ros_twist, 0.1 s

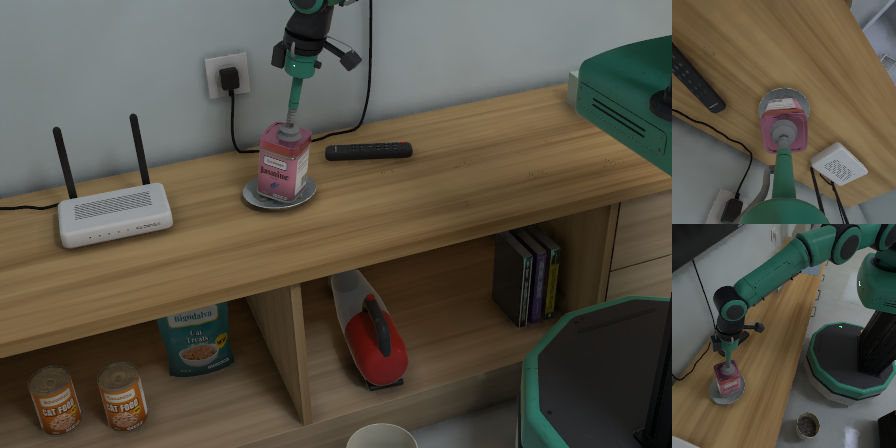R 532 503 586, 17 18 -97, -73 68 0, 40. Camera -763 846 1237, 81 -26 -53, -34 -94 -5

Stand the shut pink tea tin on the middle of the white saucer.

twist: {linear: {x: 0.008, y: 0.007, z: 0.001}, angular: {x: 0.03, y: -0.04, z: 0.00}}
gripper: {position: 0.040}
